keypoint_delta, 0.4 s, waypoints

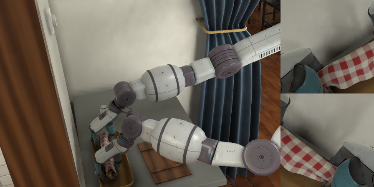R -244 1036 1295, 0 100 0, -97 0 -22, 3, tips 22 44 153, 30 68 154, 6 67 154. L -205 1032 1104, 0 100 0, 98 0 22, 1, tips 21 -45 153, 30 -66 155, 6 -66 154. Base. Camera 1912, -4 52 85, 100 9 0

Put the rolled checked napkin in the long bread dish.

R502500500533500508467500493t500479501i500518501m500524501 L502501500535500508466500492t500521500i500477501m500475501
